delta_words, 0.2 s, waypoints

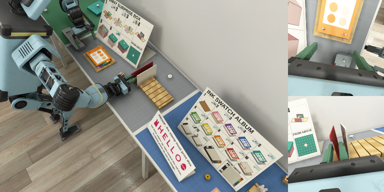R -47 1099 834, 80 0 60, 60 0 -80, 18. L -380 1104 1123, 16 97 -20, -79 0 -61, 110. Base. Camera 1168, 0 84 54, 100 0 0

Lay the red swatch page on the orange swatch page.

R right 3 away 2 L right 0
